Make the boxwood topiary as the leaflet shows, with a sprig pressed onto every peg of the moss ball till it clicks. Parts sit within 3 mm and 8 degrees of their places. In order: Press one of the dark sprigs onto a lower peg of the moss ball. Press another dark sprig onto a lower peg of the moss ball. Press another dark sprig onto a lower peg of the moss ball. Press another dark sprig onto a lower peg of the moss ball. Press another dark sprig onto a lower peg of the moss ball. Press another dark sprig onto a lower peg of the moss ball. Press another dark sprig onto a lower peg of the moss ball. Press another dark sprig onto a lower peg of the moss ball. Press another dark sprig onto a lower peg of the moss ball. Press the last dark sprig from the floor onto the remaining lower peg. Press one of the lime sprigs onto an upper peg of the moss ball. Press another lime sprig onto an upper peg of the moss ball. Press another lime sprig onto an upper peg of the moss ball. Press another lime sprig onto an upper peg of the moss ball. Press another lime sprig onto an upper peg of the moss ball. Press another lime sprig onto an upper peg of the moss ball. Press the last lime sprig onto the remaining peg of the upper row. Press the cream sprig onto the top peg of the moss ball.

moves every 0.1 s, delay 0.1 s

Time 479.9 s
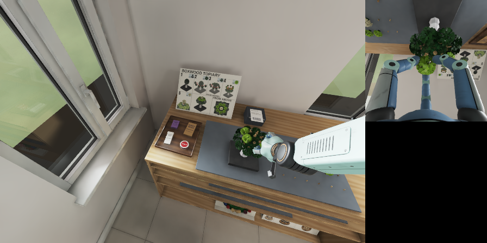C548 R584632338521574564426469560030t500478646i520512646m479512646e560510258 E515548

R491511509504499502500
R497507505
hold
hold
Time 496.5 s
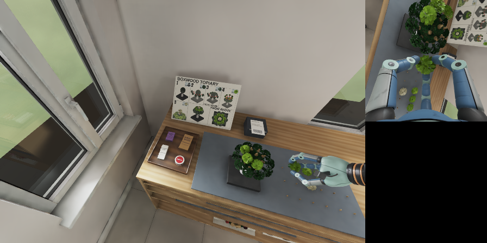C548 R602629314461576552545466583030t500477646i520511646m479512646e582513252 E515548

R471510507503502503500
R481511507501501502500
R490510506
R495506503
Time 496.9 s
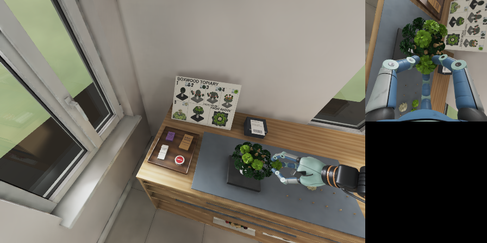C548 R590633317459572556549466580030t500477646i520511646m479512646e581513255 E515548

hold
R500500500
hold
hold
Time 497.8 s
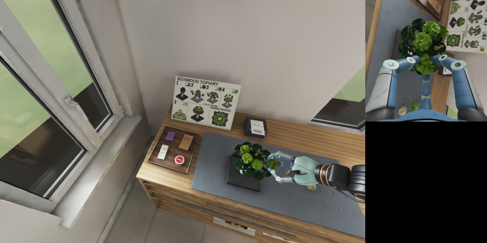C548 R589635318459572556549465580030t500477646i519511647m479511646e582514256 E515548

R499503503
R499502502
R499502501
R499501501
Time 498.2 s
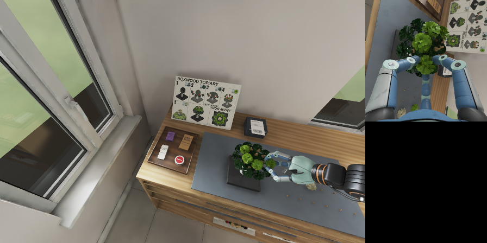C548 R588636319459572556549465580030t500477646i519511647m479511646e582515258 E515548

R499501501
R499501501
R499501501
R499501502m512494494
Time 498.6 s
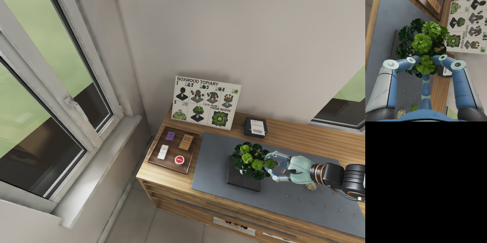C548 R588637320459572556549465580030t500477646i519511647m479511646e582515258 E515548

hold
R500502501
R499502501
hold
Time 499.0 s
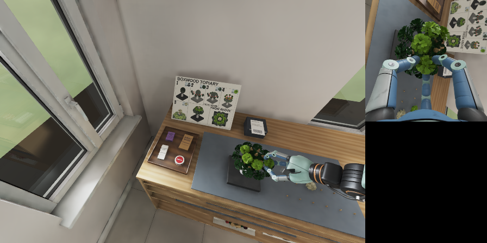C548 R588637320459572556549465580030t500477646i519511647m480512646e583515259 E515548

R499501501
R499502501
R499502501
hold
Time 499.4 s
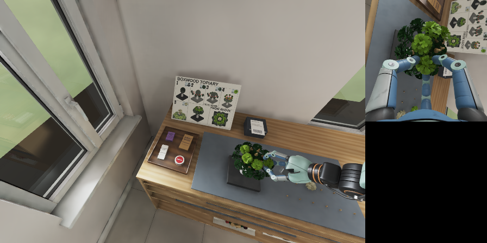C548 R587638320459572556549465580030t500477646i519511647m480512646e583516259 E515548

R499501501
R499501501
R499501502
R499501502
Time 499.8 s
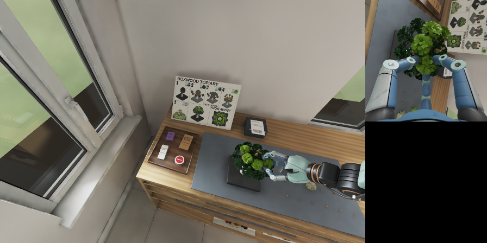C548 R587638321459572556549465580030t500477646i519511647m480512646e583516260 E515548

R499501501
R499501501i489494495m511494496
R498502502
hold
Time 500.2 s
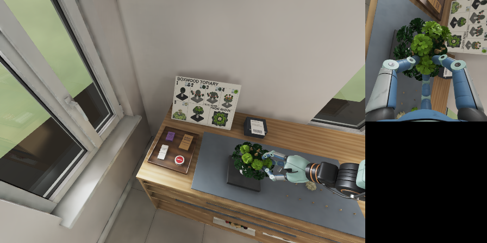C548 R587639321459572556549465580030t500477646i519511646m479512646e583516260 E515548

hold
R500500501
hold
hold
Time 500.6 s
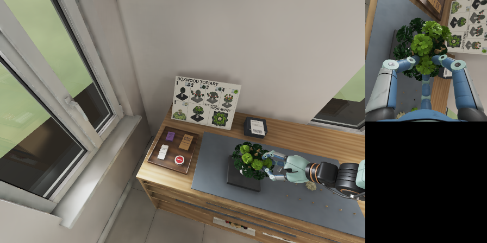C548 R587639321459572556549465580030t500477646i519511646m479512646e583516260 E515548

hold
hold
hold
Rt500504499i494497498m507497498
Rt500501500i499500500m501500500
Rt500498500i502501500m498501500
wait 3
Rt500497500i503502500m498502500
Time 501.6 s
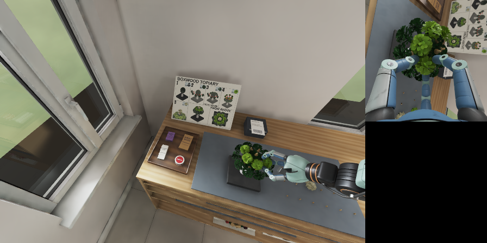C548 R587639322459572556549465580035t500474646i521512646m477513646e583516260 E515548

R500500499t500496500
R501498498t500498500i504502500m499501500
R503495496t500499500i503502500
R505492494
R507488491m499500500
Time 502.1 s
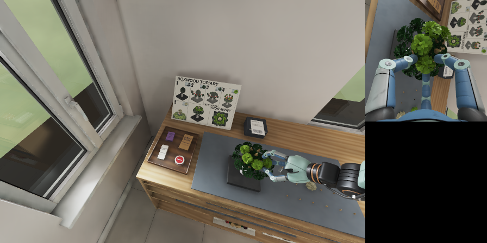C548 R588638320459572557549465580041t500471646i525514647m475514646e583515258 E515548

R509487490
R513489492500498499500
R512494495m500501500
R507497498499499499500t500499500
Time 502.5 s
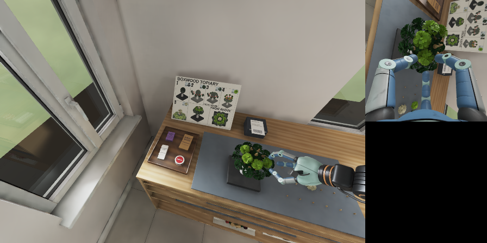C548 R592633317459572556548464580042t500471646i525515647m474514646e582513254 E515548

hold
hold
hold
R517499502500495497500
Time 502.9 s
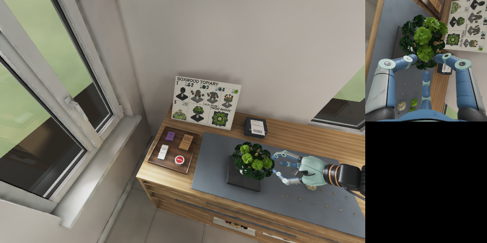C548 R593632316459573555547465581043t500470646i525515647m475515646e582513254 E515548

R534498504498490494500
R543501507496487492500
R543505509496486491500
R542508510495486490500
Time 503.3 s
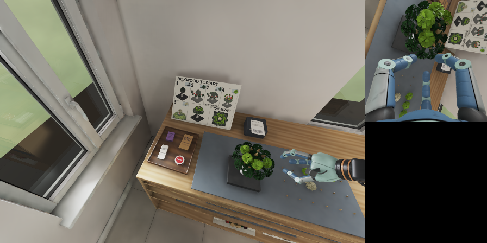C548 R607632318458578546531464588043t500470646i525515647m475515646e589518258 E515548

R540509509494487489500
R540510510494487488500
R539512511494488487500i501500500m499500500
R538514511493489487500
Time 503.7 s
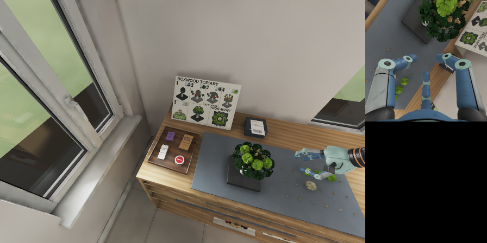C548 R625637322464588531506469595043t500470646i525515647m475515646e597525264 E515548

R537516512492489487500t500499500i501501500
R537520512492489487500
R537523512493489487500t500498500i501501500m499501500
R536527512493490487500
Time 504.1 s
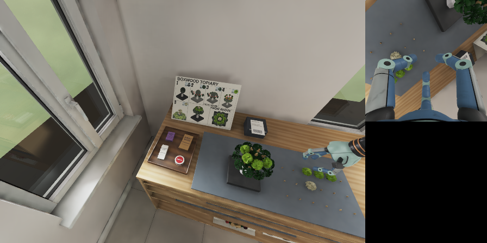C548 R642645326477596515485481597045t500469646i526515647m474515646e603536273 E515548

R534531511493491487500t500498500i502501500m498501500
R531535511494492488500
R527537510495493489500
R520538507496495492500
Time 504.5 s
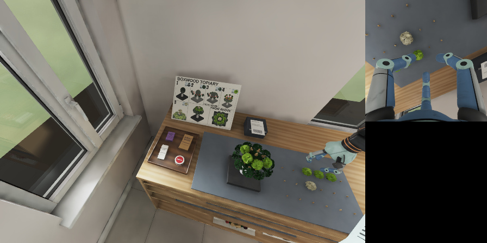C548 R657658331492600503470495595049t500467646i528516647m472516647e609550281 E515548

R513536504498497494500
R506529502500498496500
R501521501
R500511500500500499500
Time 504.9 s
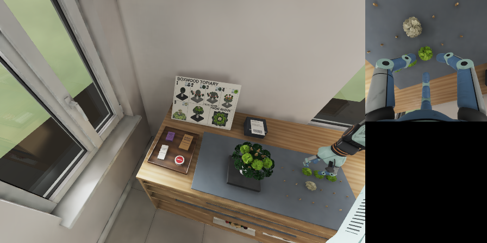C548 R663672332499600500465500594049t500467646i528517647m472516647e612559285 E515548

R500504500
hold
hold
R499506499
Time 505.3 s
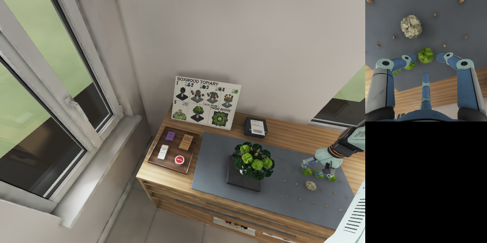C548 R663674332500600500465500594049t500467646i528517647m472516647e612559285 E515548

R499512498
R500515498
R500516499
R500515500
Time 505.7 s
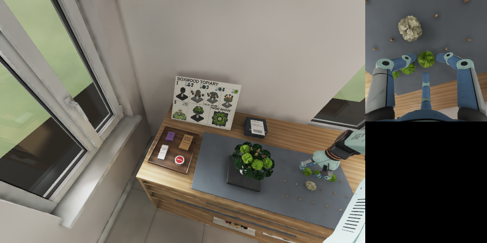C548 R663680331500600500465500594049t500467646i528517647m472516647e613563286 E515548

R500512500
R500508500
R500506500
hold
